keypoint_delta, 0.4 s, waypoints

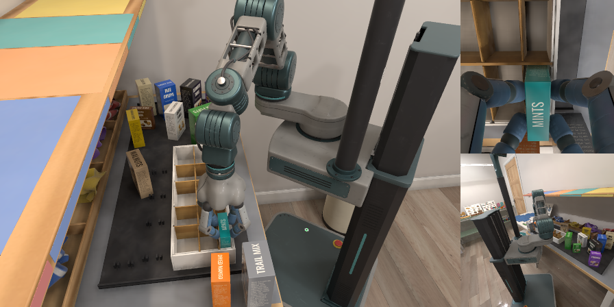R -22 606 498, 2 100 -7, 78 -6 -62, 35, tips 0 -26 157, 27 0 157, 0 28 157, -26 0 157. Base. Camera 704, -1 62 79, 100 1 0

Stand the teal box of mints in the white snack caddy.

R500499500484502512515500487t500488500i511500500m500511500r488500500 B500500500
